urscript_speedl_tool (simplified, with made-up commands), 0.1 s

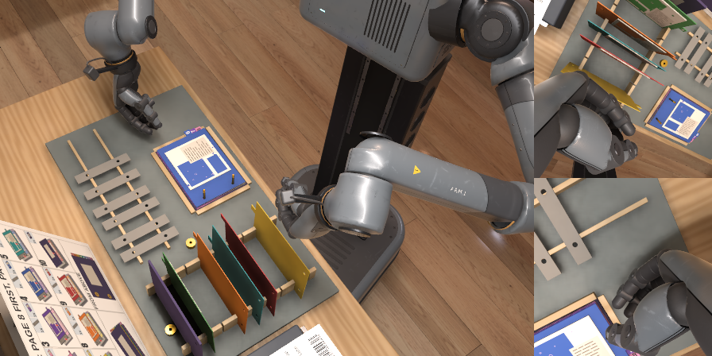R -181 1026 817, 69 55 -46, -47 83 28, 18, tips 17 30 124, 25 64 125, 6 64 125, -13 40 66. L 86 834 537, -30 36 88, 5 -92 39, 5, tips 17 -36 124, 24 -58 124, 6 -58 124, -14 -58 121. Camera 1091, 5 83 56, 100 -6 0

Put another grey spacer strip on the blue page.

right: speedl(in_tool([0.027, 0.001, -0.015, -0.08, -0.32, -0.55]), a=5)
right: rq_move(206)
right: set_thumb([0.000, 0.000, 0.000])
right: set_index([0.000, 0.000, 0.000])
right: set_middle([0.000, 0.000, 0.000])
right: set_ring([0.000, 0.000, 0.000])
left: speedl(in_tool([0.000, 0.000, 0.000, 0.00, 0.00, 0.00]), a=5)
left: rq_move(241)
left: set_thumb([0.000, 0.000, 0.000])
left: set_index([0.000, 0.000, 0.000])
left: set_middle([0.000, 0.000, 0.000])
left: set_ring([0.000, 0.000, 0.000])
